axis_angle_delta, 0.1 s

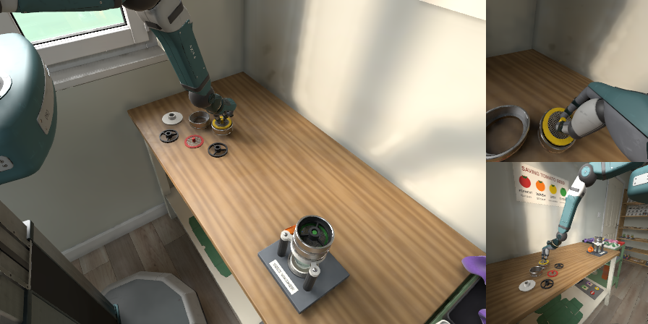R 563 368 55, -6 32 -95, 98 17 0, 1, tips 15 34 125, 16 56 126, 7 45 64. Camera 259 -436 718, 30 62 -72, 90 -43 0

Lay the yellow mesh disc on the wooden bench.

position: 0.7 -1.1 1.5; rotation: -0.01 0.00 -1.00 1.0; gripper: 0.0; thumb: 0.0 0.7 -0.2; index: 0.1 -0.7 -0.2; middle: 0.0 0.0 0.0
